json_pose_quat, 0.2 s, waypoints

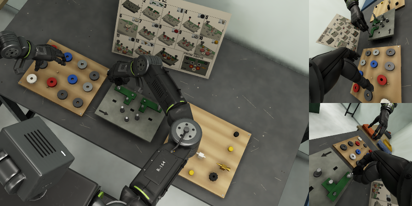R 531 43 112, -1 3 -100, -18 98 3, 24, tips 13 21 104, 19 57 105, 6 58 105, -8 36 47, -18 35 43. L 450 282 144, 0 0 -100, -71 71 0, 81, tips 13 10 103, 18 -89 104, 3 -90 105, -11 -90 102, -24 -88 86. Base. Camera 34 -251 1396, 35 10 -93, 46 -89 8
{"right": {"position": [0.531, 0.043, 0.112], "rotation": [0.004, 0.091, -0.996, -0.015], "gripper": 0.024, "thumb": [0.013, 0.021, 0.104], "index": [0.019, 0.057, 0.105], "middle": [0.006, 0.058, 0.105], "ring": [-0.008, 0.036, 0.047], "little": [-0.018, 0.035, 0.043]}, "left": {"position": [0.450, 0.282, 0.144], "rotation": [0.001, 0.382, -0.924, 0.000], "gripper": 0.081, "thumb": [0.013, 0.010, 0.103], "index": [0.018, -0.089, 0.104], "middle": [0.003, -0.090, 0.105], "ring": [-0.011, -0.090, 0.102], "little": [-0.024, -0.088, 0.086]}, "base": [0.000, 0.000, 0.000]}

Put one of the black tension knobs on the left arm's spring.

{"right": {"position": [0.531, 0.043, 0.105], "gripper": 0.009, "thumb": [0.013, 0.034, 0.101], "index": [0.018, 0.050, 0.103], "middle": [0.005, 0.051, 0.102], "ring": [-0.009, 0.036, 0.047], "little": [-0.018, 0.034, 0.044]}, "base": [0.000, 0.000, 0.001]}
